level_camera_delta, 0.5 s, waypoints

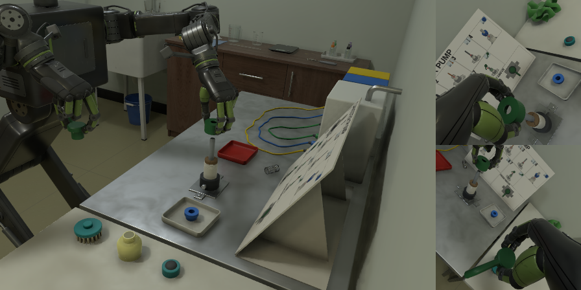R -276 339 716, -1 100 1, 98 1 -20, 30, tips 14 23 124, 24 67 126, 6 69 125, -10 43 56, -22 42 51. L 15 376 844, 0 100 0, -62 0 78, 37, tips 15 -22 124, 24 -75 125, 5 -74 125, -10 -43 56, -22 -42 51. Base. Camera 563, 3 46 89, 100 -7 0

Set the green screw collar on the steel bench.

R500500500500500500485t501519495i498491498m500491497r500500500l500500500 L452508571500500500485t502474493i499512498m501512496r500500500l501501501 B500500500
